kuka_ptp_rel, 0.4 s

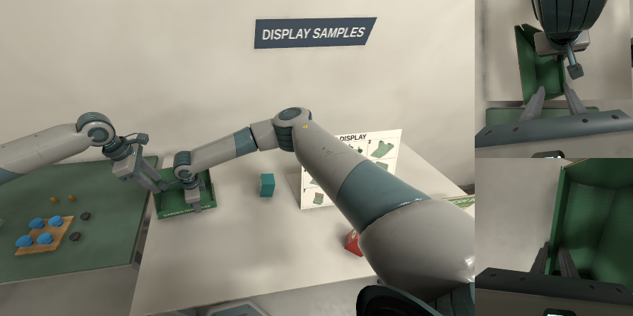R joints 82 5 -109 90 80 -70 -4, 542 70 17, 1 0 -100, 100 5 1, 26. L joints 78 48 -81 111 88 -79 -25, 570 191 171, 2 -26 -97, -100 -5 -1, 48. Torso joints 805. Base. Head -11 45. Camera 136 -14 683, 69 -14 -71, -20 -98 0

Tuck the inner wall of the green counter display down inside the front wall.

R: PTP_REL {A1 -0.02, A2 -0.06, A3 -0.01, A4 -0.07, A5 0.00, A6 -0.01, A7 0.00}
R: GRIP(17.0)
L: PTP_REL {A1 -2.64, A2 -5.41, A3 -6.65, A4 1.05, A5 -9.55, A6 -4.43, A7 7.44}
